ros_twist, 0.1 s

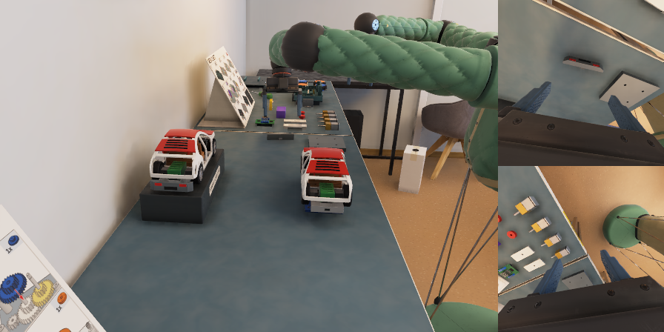R 524 -352 1029, 0 14 -99, -100 3 0, 71. L 761 -95 952, -14 35 -93, -93 -36 0, 108. Camera 419 1312 1336, 29 -88 -38, -95 -32 1

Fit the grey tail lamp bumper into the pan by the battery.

right_twist: {linear: {x: 0.000, y: 0.000, z: 0.000}, angular: {x: 0.00, y: 0.00, z: 0.00}}
right_gripper: {position: 0.071}
left_twist: {linear: {x: 0.018, y: -0.053, z: -0.118}, angular: {x: 0.00, y: 0.00, z: 0.00}}
left_gripper: {position: 0.108}
